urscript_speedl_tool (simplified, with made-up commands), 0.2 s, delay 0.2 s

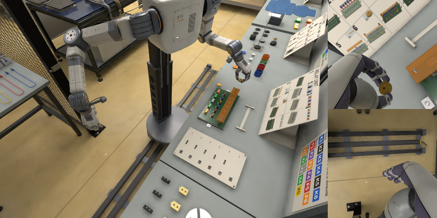R -401 809 605, -21 71 67, 21 71 -68, 96, tips 15 -12 123, 21 106 124, 4 106 125, -13 107 122, -28 104 102. L 497 806 903, 2 100 0, -80 1 60, 18, tips 15 -30 124, 24 -63 125, 6 -63 125, -10 -42 56, -22 -41 51. Base. Camera 910, -1 78 63, 100 2 0

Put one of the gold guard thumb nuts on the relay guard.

right: speedl(in_tool([0.000, 0.000, 0.000, 0.00, 0.00, 0.00]), a=5)
right: rq_move(0)
right: set_thumb([0.000, 0.000, 0.000])
right: set_index([0.000, 0.000, 0.000])
right: set_middle([0.000, 0.000, 0.000])
right: set_ring([0.000, 0.000, 0.000])
right: set_little([0.000, 0.000, 0.000])
left: speedl(in_tool([0.082, -0.042, -0.002, 0.02, 0.01, 0.61]), a=5)
left: rq_move(247)
left: set_thumb([0.000, 0.000, 0.000])
left: set_index([0.000, 0.000, 0.000])
left: set_middle([0.000, 0.000, 0.000])
left: set_ring([0.000, 0.000, 0.000])
left: set_little([0.000, 0.000, 0.000])
set_base([0.000, 0.000, 0.00])
